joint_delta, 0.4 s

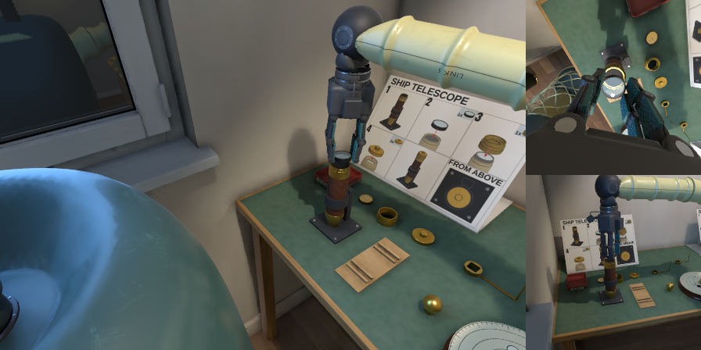R joints 103 24 94 107 106 96 -131, 624 75 1018, -2 0 -100, 58 -81 -1, 37. Torso joints 530. Base. Camera 98 -186 1362, 59 56 -58, 66 -75 -5

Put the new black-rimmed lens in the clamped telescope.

R496495497497491493492490
